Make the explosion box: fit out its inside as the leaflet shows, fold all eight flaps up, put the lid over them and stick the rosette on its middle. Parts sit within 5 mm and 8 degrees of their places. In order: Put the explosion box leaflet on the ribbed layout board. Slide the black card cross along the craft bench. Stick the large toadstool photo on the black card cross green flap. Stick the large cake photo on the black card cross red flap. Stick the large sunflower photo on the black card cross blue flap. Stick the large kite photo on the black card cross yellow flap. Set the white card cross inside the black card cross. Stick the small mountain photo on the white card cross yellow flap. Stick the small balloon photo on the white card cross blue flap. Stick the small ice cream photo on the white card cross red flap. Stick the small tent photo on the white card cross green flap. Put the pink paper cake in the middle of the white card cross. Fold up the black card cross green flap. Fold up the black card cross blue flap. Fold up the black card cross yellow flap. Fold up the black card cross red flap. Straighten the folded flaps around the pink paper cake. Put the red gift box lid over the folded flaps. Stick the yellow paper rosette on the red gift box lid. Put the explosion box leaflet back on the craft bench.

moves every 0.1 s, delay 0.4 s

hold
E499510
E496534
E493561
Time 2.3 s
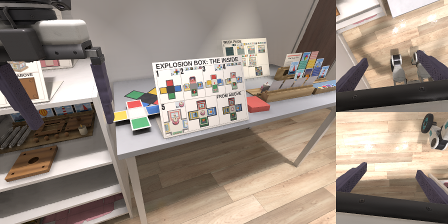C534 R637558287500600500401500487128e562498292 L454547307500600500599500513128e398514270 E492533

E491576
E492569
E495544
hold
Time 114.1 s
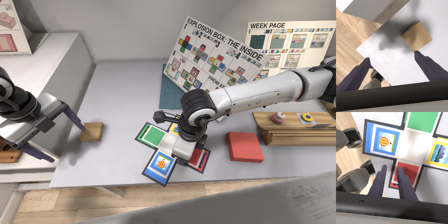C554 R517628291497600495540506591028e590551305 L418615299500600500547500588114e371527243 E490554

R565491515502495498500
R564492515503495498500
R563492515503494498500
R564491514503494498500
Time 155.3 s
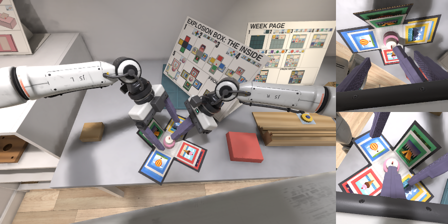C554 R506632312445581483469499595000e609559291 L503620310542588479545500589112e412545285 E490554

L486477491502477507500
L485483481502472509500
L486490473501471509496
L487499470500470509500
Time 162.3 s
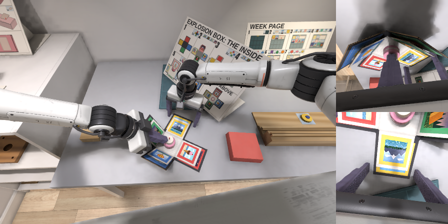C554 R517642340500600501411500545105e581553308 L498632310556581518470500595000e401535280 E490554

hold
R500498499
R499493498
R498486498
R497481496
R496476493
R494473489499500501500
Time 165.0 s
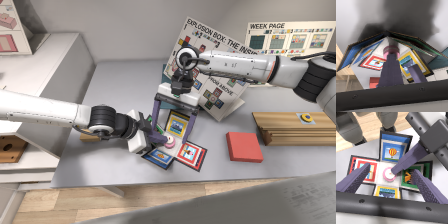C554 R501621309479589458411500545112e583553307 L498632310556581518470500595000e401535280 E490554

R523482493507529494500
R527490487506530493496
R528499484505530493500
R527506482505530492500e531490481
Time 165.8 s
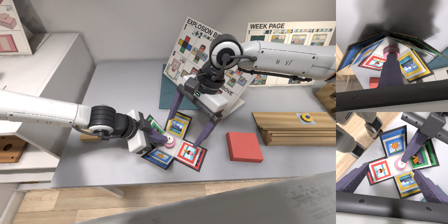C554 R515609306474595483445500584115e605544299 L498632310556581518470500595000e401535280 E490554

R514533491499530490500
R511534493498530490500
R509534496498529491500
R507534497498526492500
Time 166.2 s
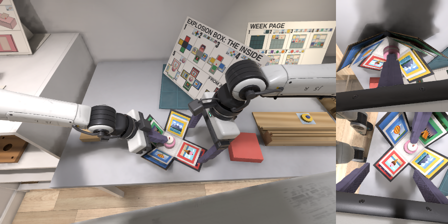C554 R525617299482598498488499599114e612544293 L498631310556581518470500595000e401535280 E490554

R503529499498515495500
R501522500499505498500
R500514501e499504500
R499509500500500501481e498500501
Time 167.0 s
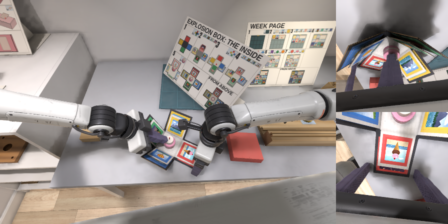C554 R532641295501600500545500589114e604557296 L498632310556581518470500595000e401535280 E490554

R500501500
hold
hold
R500497501
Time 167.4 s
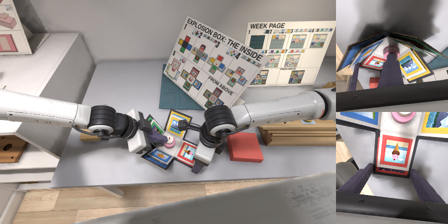C554 R531642295501600500545500589097e604556296 L498631310556581518470500595000e401534280 E490554

R500491501
R499485501
R497480501
R493476503
R489472505
R483471509503500504500
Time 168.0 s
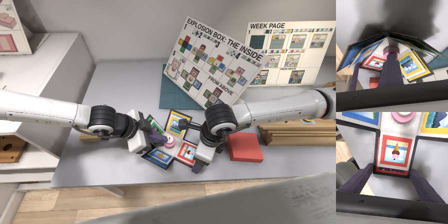C554 R531640295500600500545500589097e605556296 L498631310556581518470500595000e401534280 E490554

R477472512505500509500
R470476516507500514500 L498507499
R465481518508499516500
R464490518508500516500
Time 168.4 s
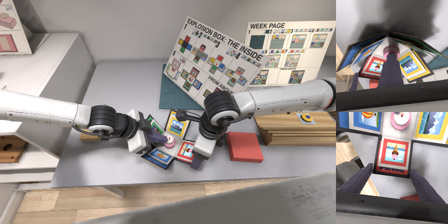C554 R529630296500600500545500589097e603552299 L498631310556581518470500595000e401534280 E490554

R465497517508500515500
R470502515507500514500
R476505513506500512500
R507499497498500497500 L500500500500500500500
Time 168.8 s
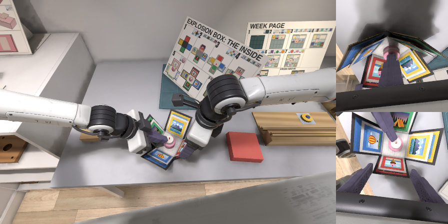C554 R517619302483598509545500589097e603549299 L498631310556581518470500595000e401534280 E490554

R516497492496500492500
hold
hold
hold
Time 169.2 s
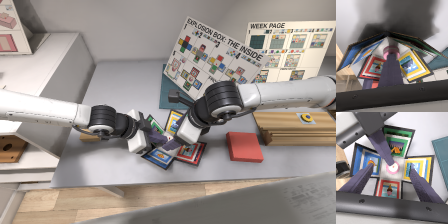C554 R503619308464591518545500589095e603554298 L498631310556581518470500595000e401534280 E490554

R508500496499500497519 L500502500
R516501492497500493500 L500504500
R525505488495500490500 L500505500
R530511485493500488500 L499507500
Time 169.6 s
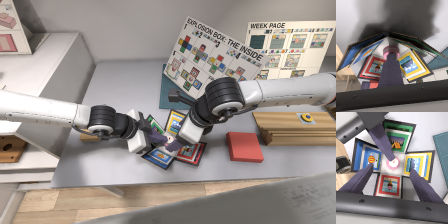C554 R507618306470594515545500589095e603552298 L498631310556581518470500595000e401535279 E490554

R533515485493500487500
R532518486493500487500
R525520489494500489500
R517521493496500492500
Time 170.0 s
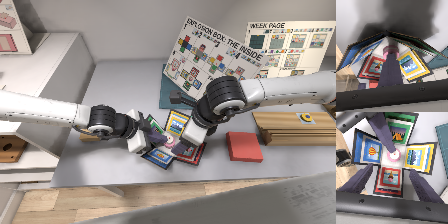C554 R514619303479597511545499589095e604551298 L498631310557580518470500595000e401535280 E490554

R508517497498500495500e497504502
R503512499e497502502
R500507501
R500505501
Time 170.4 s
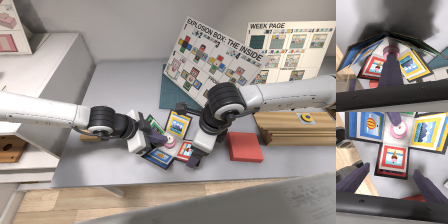C554 R527626297496600502545500589114e604552298 L498631310557580518470500595000e400535279 E490554

hold
hold
R500500500500500500481
hold
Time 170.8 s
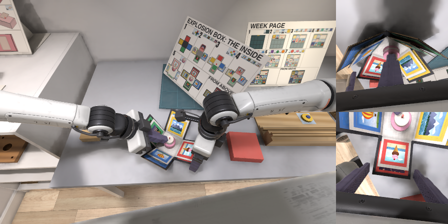C554 R529632296501600500545500589114e603553298 L498631310557580518470500595000e400535279 E490554

hold
hold
hold
hold
R498496501
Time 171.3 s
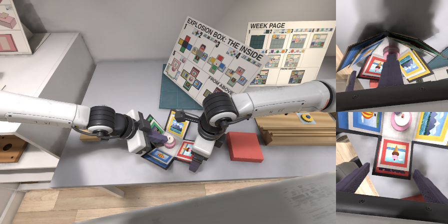C554 R529632296501600500545500589111e603553298 L498631310557580518470500595000e400535279 E490554

R496492502
R494489503
R492487504500500501500
R489485506502500505500
R486483507504500508500 L499507500
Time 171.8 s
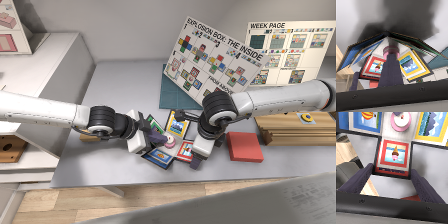C554 R528631296501600500545499589097e603553298 L498631310557580518470500595000e400535279 E490554

R483483509505499510500
R478484512506499512500
R475487513506500513500
R473488513506500513500
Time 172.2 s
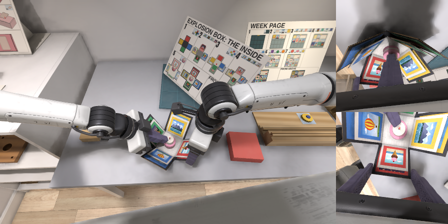C554 R524625298496600502546500589097e602551299 L499631310557580518470500595000e400535279 E490554

R473493513506499512500
R474500514506499512500
R478503512505500511500
R483505509505500509500
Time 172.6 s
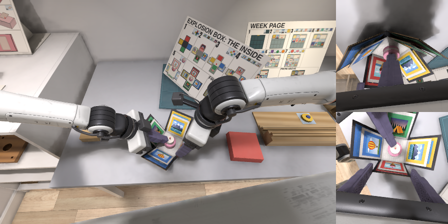C554 R515619303479597511546500589097e604551298 L499631310558580518470500595000e400535279 E490554

R487505507504500507500e501506497
R491506505502500504515e501503499
R496505503501500502500
R499503501
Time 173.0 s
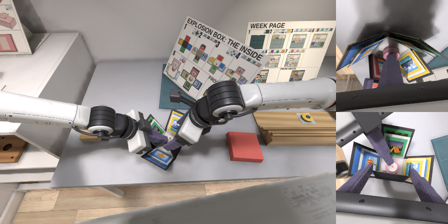C554 R504619309464591518545500589097e604554297 L499631310557580518470500595000e400535279 E490554

hold
hold
hold
hold
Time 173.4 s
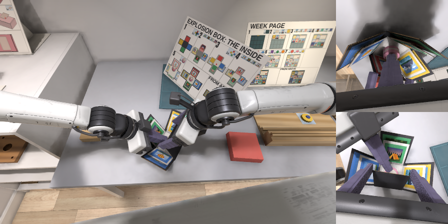C554 R501621311458588521545500589097e604556296 L499632310558580518470500595000e400535279 E490554

hold
hold
hold
R503492499
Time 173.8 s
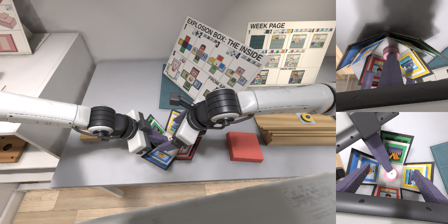C554 R501621310459589521545499589112e604556296 L499631310558580518470500595000e400535279 E490554

R506483498499498500505
R508480500498489497500
R510483504498478493500
R510487510498472491500
R509491515498471491497
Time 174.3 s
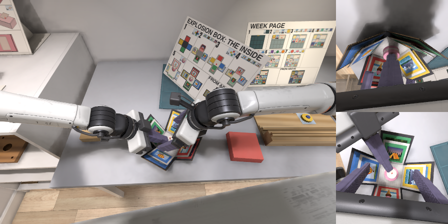C554 R502620310459589521545500589112e605555296 L499631310558580518470500595000e400535279 E490554

R508496518499470491500
R508499520500470491500
R509502521501470490507
R509504521503471491500
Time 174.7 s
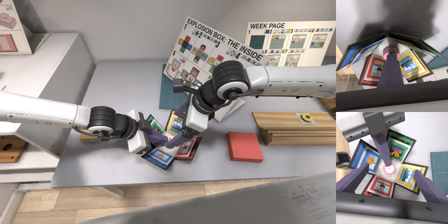C554 R506612312462592508519499598117e606547298 L499632310558580518470500595000e400535279 E490554

R508506521504471491500
R507507522505470492500
R507509522506470492500
R507512522507471493500
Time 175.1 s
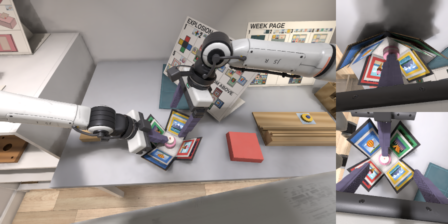C554 R509611320475597493474500597114e598544303 L499631310557580518470500595000e400535279 E490554

R505514518507474494500e487496505
R504514513506478495500
R502513508505483497500
R501511504503489499500
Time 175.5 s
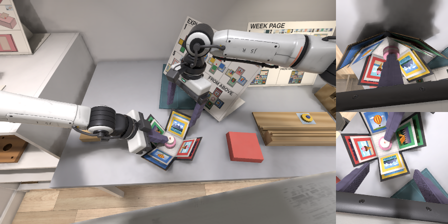C554 R513614329491599492434500575114e589543308 L499631310558580518470500595000e400535279 E490554

R500507501
hold
R500501500500500500500
hold
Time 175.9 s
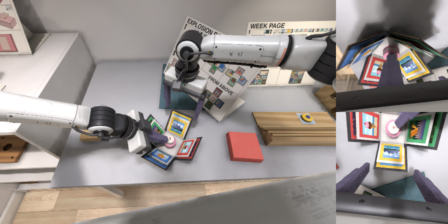C554 R514620335500600499413500549114e584542309 L499631310558580518470500595000e400535279 E490554

hold
R501506499
R501512498
R501514498
R501513499
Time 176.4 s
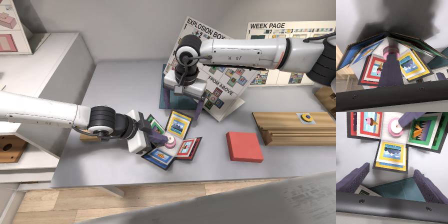C554 R514621335500600500411500545114e584543309 L499631310558580518470500595000e400535279 E490554

R501510500
R500507500
R499504500
hold
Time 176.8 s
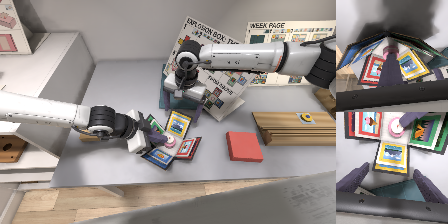C554 R515625334500600500411500545114e584545309 L499631310558580518470500595000e400535279 E490554

hold
R500500501500500500480
hold
hold
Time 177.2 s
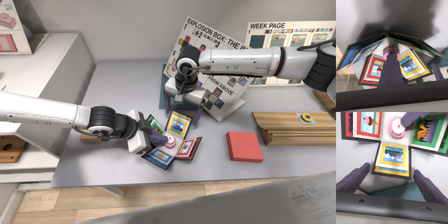C554 R515629334500600500411500545114e584546309 L499631310558580518470500595000e400535279 E490554

hold
hold
hold
R499497498
R497494495498500501500
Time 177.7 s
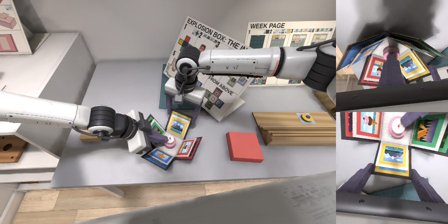C554 R515629334500600500411500545097e584546309 L499631310558580518470500595000e400535279 E490554

R496491493496500502500
R496489492495499503500
R495488490493499503500
R493487486491500504500
R491487483491500505500
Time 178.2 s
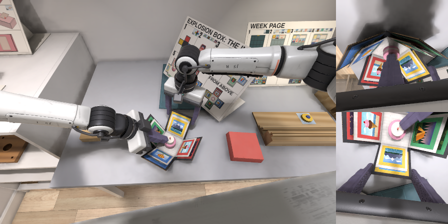C554 R514627332499600498411500546097e584546309 L499631310558580518470500595000e400535279 E490554

R491488480490500505500
R490491478489500506507
R488495477489500506500
R488499478489500505500
